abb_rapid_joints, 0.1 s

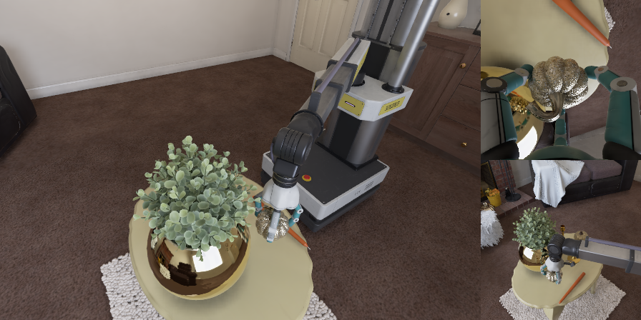R joints -27 155 177 0 -83 -73, 763 370 616, 11 6 -99, -18 98 4, 85, tips 0 -55 147, 43 24 146, -42 23 146. Torso joints 380. Camera 1105 666 1198, -46 -62 -64, -83 56 5
MoveAbsJ [-27.4,154.5,177.4,0.2,-82.7,-72.8], vmax, fine, tool0;
g_MoveTo 85.3;
Set_thumb [0.0,-55.0,147.0];
Set_index [42.6,24.0,146.4];
Set_middle [-42.1,23.3,146.4];
Set_torso [379.9];

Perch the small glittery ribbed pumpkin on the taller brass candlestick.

g_MoveTo 70.3;
Set_thumb [0.0,-46.4,146.9];
Set_index [30.0,15.6,144.4];
Set_middle [-29.5,17.3,144.8];
Set_torso [407.8];
